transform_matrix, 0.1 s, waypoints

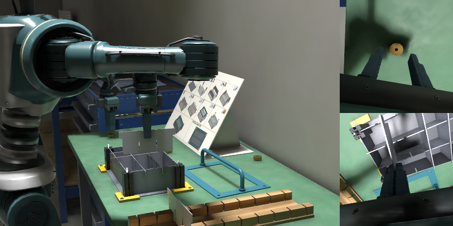R 311 -112 157, 0 0 -100, 31 95 0, 1. L 408 430 49, 0 0 -100, -7 -100 0, 46. Base. Camera -262 -1315 529, 46 86 -23, 88 -48 -3
right matrix: -0.949 0.315 -0.002 0.311 0.315 0.949 -0.003 -0.112 0.001 -0.003 -1.000 0.157; gripper: 0.001
left matrix: 0.997 -0.074 0.002 0.408 -0.074 -0.997 0.003 0.430 0.002 -0.003 -1.000 0.049; gripper: 0.046
base: 0.000 0.000 0.000

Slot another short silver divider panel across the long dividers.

right matrix: -0.986 0.169 -0.001 0.312 0.169 0.986 -0.004 -0.080 0.000 -0.004 -1.000 0.154; gripper: 0.000
left matrix: 0.998 -0.070 -0.003 0.408 -0.070 -0.998 -0.001 0.430 -0.003 0.001 -1.000 0.049
